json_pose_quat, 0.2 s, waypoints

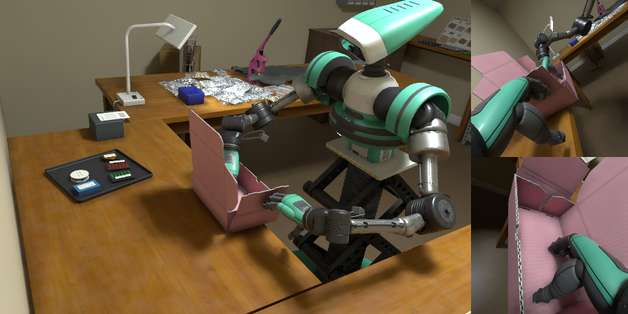R 545 -28 836, 2 0 -100, 55 83 1, 86, tips 14 -4 125, 21 96 126, 4 98 125, -13 99 122, -28 98 106. L 513 216 889, 3 -51 -86, -6 86 -51, 75, tips 15 -1 124, 21 -91 125, 4 -91 125, -12 -98 122, -28 -97 106. Base. Camera 1093 914 1525, -45 -77 -46, -88 47 8
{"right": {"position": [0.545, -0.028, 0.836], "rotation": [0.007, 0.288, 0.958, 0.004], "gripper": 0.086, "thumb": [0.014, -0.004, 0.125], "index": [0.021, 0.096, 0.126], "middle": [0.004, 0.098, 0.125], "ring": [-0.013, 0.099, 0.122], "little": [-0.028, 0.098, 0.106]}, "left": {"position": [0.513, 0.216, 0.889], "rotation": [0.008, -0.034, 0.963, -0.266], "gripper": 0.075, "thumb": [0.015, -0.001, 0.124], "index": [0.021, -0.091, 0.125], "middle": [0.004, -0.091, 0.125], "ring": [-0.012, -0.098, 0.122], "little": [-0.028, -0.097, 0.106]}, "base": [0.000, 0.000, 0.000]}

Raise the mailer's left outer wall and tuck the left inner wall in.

{"right": {"position": [0.544, -0.030, 0.822], "rotation": [0.001, 0.287, 0.958, 0.001], "gripper": 0.071, "thumb": [0.015, 0.005, 0.126], "index": [0.021, 0.092, 0.127], "middle": [0.004, 0.095, 0.126], "ring": [-0.013, 0.098, 0.122], "little": [-0.028, 0.099, 0.105]}, "left": {"position": [0.524, 0.196, 0.904], "rotation": [0.002, -0.018, 0.961, -0.275], "gripper": 0.054, "thumb": [0.015, -0.014, 0.124], "index": [0.021, -0.078, 0.125], "middle": [0.004, -0.079, 0.125], "ring": [-0.012, -0.086, 0.122], "little": [-0.028, -0.091, 0.109]}}
